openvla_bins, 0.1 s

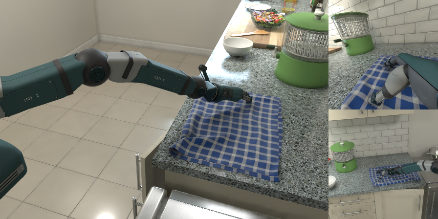R 264 -49 1162, 26 14 96, 96 9 -27, 93, tips 15 -5 124, 21 103 125, 3 103 125. Camera 1523, 1 -84 -55

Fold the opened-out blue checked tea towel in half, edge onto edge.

127 119 121 120 126 126 174 128 127 128 128 128 128 128 128 128
